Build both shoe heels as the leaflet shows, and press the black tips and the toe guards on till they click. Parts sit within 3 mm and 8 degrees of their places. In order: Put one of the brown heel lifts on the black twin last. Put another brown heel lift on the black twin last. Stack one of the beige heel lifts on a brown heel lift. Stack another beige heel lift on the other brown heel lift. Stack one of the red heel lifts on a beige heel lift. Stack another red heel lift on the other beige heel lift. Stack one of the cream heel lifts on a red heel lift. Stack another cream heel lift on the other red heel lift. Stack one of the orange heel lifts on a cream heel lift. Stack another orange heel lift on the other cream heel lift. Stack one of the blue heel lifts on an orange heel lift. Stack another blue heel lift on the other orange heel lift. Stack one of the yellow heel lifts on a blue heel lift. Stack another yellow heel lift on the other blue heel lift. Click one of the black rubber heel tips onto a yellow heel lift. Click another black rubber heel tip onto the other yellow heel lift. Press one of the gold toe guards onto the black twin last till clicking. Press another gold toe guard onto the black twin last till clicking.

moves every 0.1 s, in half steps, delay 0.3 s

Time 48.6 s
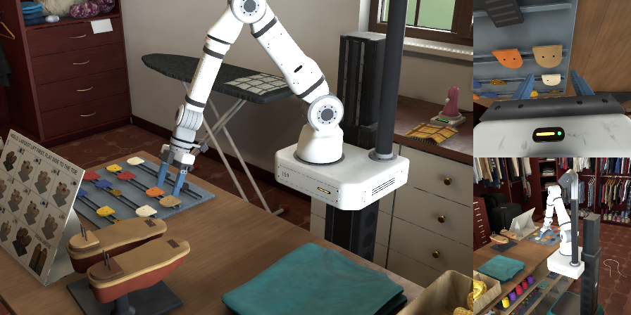C524 R438686609468590472567501426071e501552632

R498500500
R500512500
R500526502
R500534502
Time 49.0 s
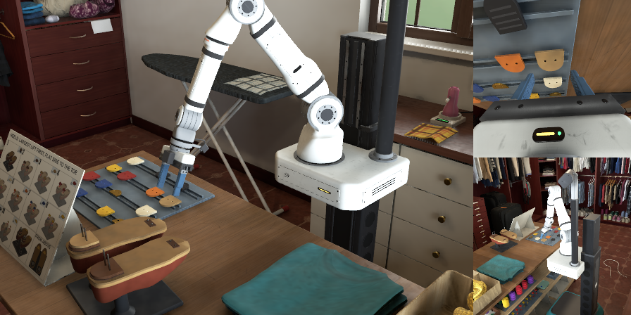C524 R438686610469591472567500426071e500552632

R498532502
R500526500
R500518500
R500510500
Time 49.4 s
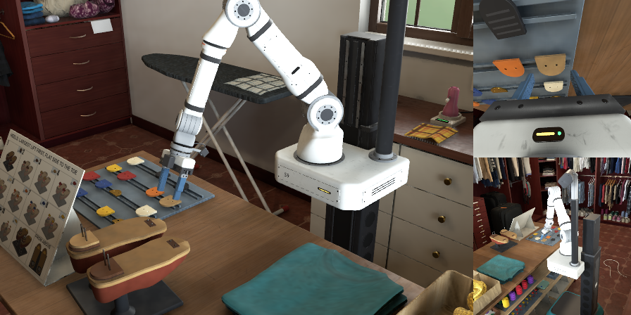C524 R438691610469591472567500426071e497555632

hold
hold
hold
R502500500500500500460
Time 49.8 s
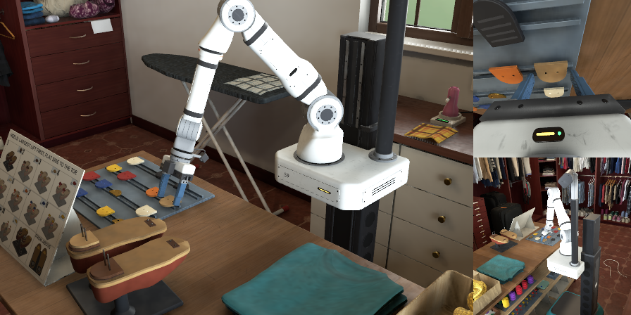C524 R438695610468591472567500426071e494557632

R502500500500500500460
R500500500500500500460
R500500500500500500460
R500500500500500500460
R500500500500500500490
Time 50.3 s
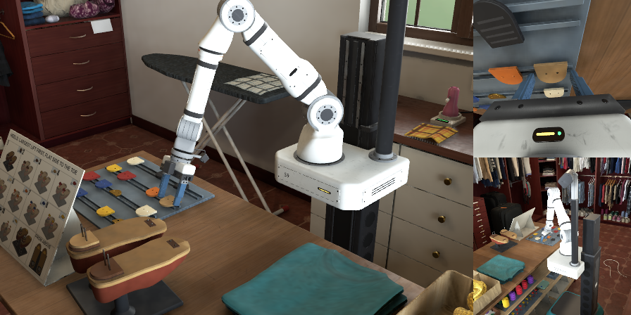C524 R438695610468591472567500426064e494557632

R500492500500500500490
R500472496500500500490
R497448480500498504500
R491428448501494512500
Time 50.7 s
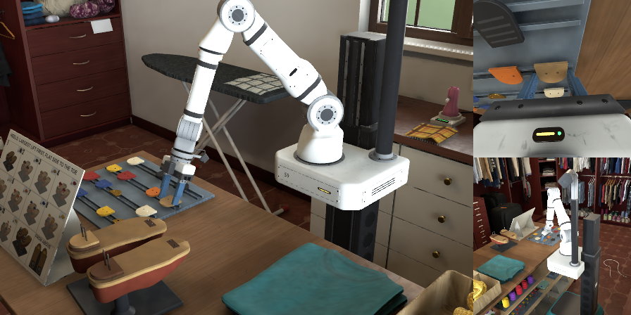C524 R438695610468591472567500426057e494557632

R485420419503488520500
R482424399507486524500
R480434389509488523500
R479442383511494521500
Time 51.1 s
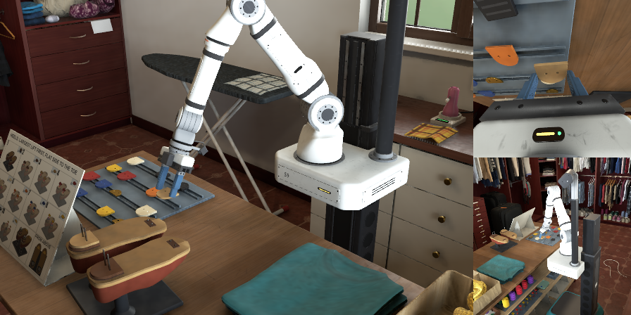C524 R437684603464589471569504428057e501552630

R479446381511498517500
R483450381511502513500
R481454381511506509500
R481458379508510504500
